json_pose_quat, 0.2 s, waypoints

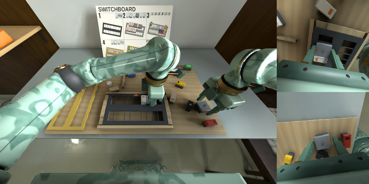R 398 -285 842, -1 0 -100, -99 -16 1, 60. L 426 -57 852, 0 0 -100, -100 0 0, 44. Base. Head 0 54. Camera 215 0 1199, 58 0 -81, 0 -100 0
{"right": {"position": [0.398, -0.285, 0.842], "rotation": [0.003, 0.763, -0.646, -0.004], "gripper": 0.060}, "left": {"position": [0.426, -0.057, 0.852], "rotation": [0.000, 0.706, -0.708, -0.001], "gripper": 0.044}, "base": [0.000, 0.000, 0.000], "head": [0.000, 0.950]}

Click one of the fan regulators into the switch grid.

{"right": {"position": [0.398, -0.285, 0.843], "rotation": [0.000, 0.760, -0.650, -0.001], "gripper": 0.035}, "left": {"position": [0.425, -0.057, 0.852], "rotation": [-0.003, 0.706, -0.708, 0.002], "gripper": 0.058}}
